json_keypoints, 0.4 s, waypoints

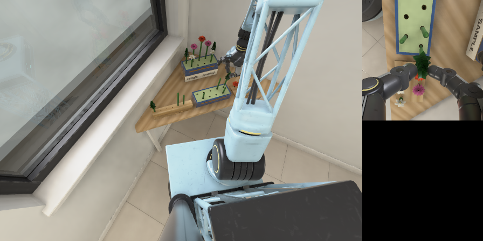R 602 -215 979, 4 1 -100, 98 18 4, 15, tips 0 -21 175, 30 94 176, 0 18 177, -30 94 176. Camera 0 193 1667, 42 -7 -90, -16 -99 0
{"arm": {"points": [597.1, -216.0, 1098.9, 584.3, -218.3, 978.3, 618.9, -211.9, 979.6], "thumb": [0.0, -20.6, 175.1], "index": [30.3, 93.9, 176.0], "middle": [0.0, 17.9, 177.1], "ring": [-30.3, 93.8, 176.2]}}

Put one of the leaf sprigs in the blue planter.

{"arm": {"points": [597.2, -215.8, 1088.0, 591.8, -216.8, 967.7, 611.7, -213.0, 968.5], "thumb": [0.0, -8.0, 170.0], "index": [30.3, 94.0, 175.9], "middle": [0.0, -1.3, 169.0], "ring": [-30.3, 93.5, 176.6]}}
